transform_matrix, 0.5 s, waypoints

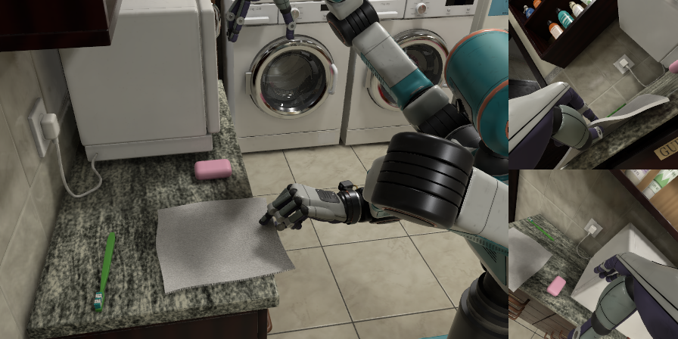R 518 -274 296, 0 0 -100, 100 0 0, 93, tips 15 -10 122, 21 103 119, 4 105 123, -13 105 119, -28 101 98. L 547 -28 26, 81 3 -58, -58 -2 -81, 0, tips 16 -39 123, 17 -56 121, 6 -37 87, -9 -31 78, -18 -32 70. Camera 679 613 592, -13 -82 -56, -99 16 0
right matrix: 0.001 1.000 -0.001 0.518 1.000 -0.001 0.000 -0.274 0.000 -0.001 -1.000 0.296; gripper: 0.093; thumb: 0.015 -0.010 0.122; index: 0.021 0.103 0.119; middle: 0.004 0.105 0.123; ring: -0.013 0.105 0.119; little: -0.028 0.101 0.098
left matrix: 0.036 -0.581 0.813 0.547 -0.999 -0.021 0.029 -0.028 0.000 -0.814 -0.581 0.026; gripper: 0.000; thumb: 0.016 -0.039 0.123; index: 0.017 -0.056 0.121; middle: 0.006 -0.037 0.087; ring: -0.009 -0.031 0.078; little: -0.018 -0.032 0.070

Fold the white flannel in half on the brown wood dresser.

left matrix: 0.036 -0.674 0.738 0.554 -0.999 -0.023 0.027 -0.027 -0.001 -0.738 -0.674 0.030; thumb: 0.015 -0.041 0.122; index: 0.018 -0.053 0.120; middle: 0.006 -0.036 0.087; ring: -0.009 -0.031 0.077
